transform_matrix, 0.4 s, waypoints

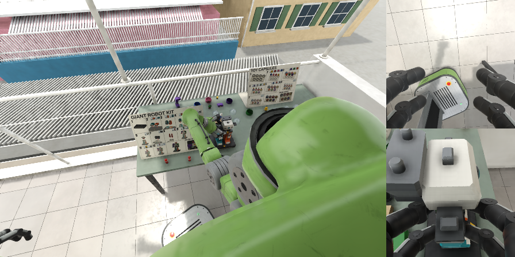R 398 -446 155, -28 -71 -65, -93 38 -1, 25, tips 19 -21 146, 18 21 146, -18 21 145, -18 -20 146. L 360 494 231, 0 -1 -100, 87 -50 0, 57, tips 19 36 147, 18 -37 146, -18 -37 147, -18 36 147. Base. Camera 92 -38 850, 48 -32 -82, -55 -84 0
right matrix: -0.248 -0.927 -0.283 0.398 -0.598 0.376 -0.708 -0.446 0.762 -0.006 -0.647 0.155; gripper: 0.025; thumb: 0.019 -0.021 0.146; index: 0.018 0.021 0.146; middle: -0.018 0.021 0.145; ring: -0.018 -0.020 0.146
left matrix: 0.496 0.868 -0.004 0.360 0.868 -0.496 -0.008 0.494 -0.009 0.000 -1.000 0.231; gripper: 0.057; thumb: 0.019 0.036 0.147; index: 0.018 -0.037 0.146; middle: -0.018 -0.037 0.147; ring: -0.018 0.036 0.147
base: 0.000 0.000 0.000

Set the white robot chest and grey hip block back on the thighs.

right matrix: -0.247 -0.926 -0.284 0.397 -0.601 0.376 -0.705 -0.446 0.760 -0.004 -0.650 0.146; gripper: 0.010; thumb: 0.019 0.006 0.133; index: 0.018 -0.016 0.126; middle: -0.018 -0.015 0.127; ring: -0.018 0.016 0.126
left matrix: 0.496 0.868 -0.005 0.361 0.868 -0.496 -0.008 0.494 -0.009 0.000 -1.000 0.230
